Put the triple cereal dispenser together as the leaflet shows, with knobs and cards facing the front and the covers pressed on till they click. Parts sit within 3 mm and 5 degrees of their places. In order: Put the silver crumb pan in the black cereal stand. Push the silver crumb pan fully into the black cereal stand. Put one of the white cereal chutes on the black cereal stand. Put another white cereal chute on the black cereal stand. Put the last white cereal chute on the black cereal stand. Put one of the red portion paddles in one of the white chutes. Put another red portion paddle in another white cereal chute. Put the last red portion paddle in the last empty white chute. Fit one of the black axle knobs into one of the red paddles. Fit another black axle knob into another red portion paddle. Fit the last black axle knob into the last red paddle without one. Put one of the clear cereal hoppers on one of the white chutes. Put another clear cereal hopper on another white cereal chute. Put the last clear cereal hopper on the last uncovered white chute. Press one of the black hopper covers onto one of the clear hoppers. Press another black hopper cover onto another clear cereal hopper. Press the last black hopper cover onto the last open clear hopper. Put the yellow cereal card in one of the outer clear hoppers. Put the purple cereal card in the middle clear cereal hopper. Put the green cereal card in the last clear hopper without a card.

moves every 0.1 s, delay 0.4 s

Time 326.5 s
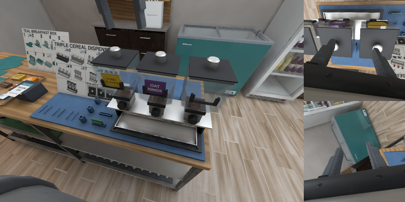C546 R612513299554553565467585458050e628518218 L485517324513599497413513547076e416490301 E514546

L460523515497496500500e480518492
L461526514498496500500
L463528512499497500500
L464531510499497501500
L467534508500497502500
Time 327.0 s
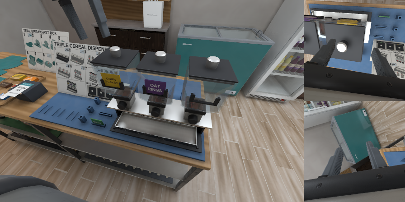C546 R612513298554553565467585458050e628518218 L464525334517598491411519542076e402501298 E514546

L469537507501497502500
L473540504501497502500
L477542500502497502500
L482543496503497503500
L487545493503497503500
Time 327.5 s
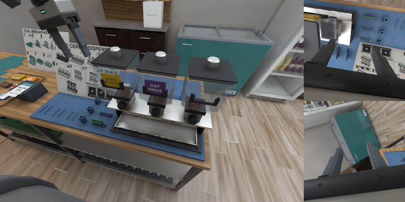C546 R612514299554553565467585458050e628518218 L442543341517598488408520535076e391512293 E514546

L493546490504497503500
L498546488504497503500
L503544485505497504500
L507543483506498504500
L511541482506499504500
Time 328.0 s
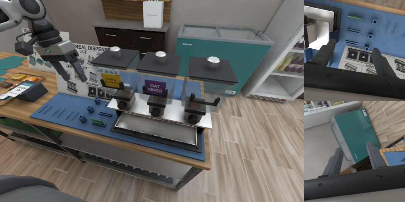C546 R612514298554553565467585458050e628518218 L430567341513599493406514530076e384522285 E514546

L512539484505499504500
L509533487504499503500
L507526491503500502500e501500503
L504518495e501499504
L502511498e500500503
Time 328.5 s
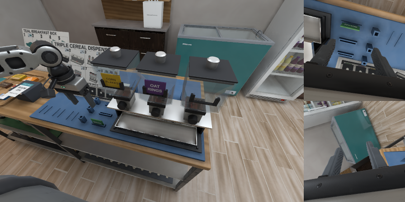C546 R612514299554553565467585458050e628518218 L431590333507600502404506527076e380528278 E514546

Le499501501
L500501500
hold
hold
hold
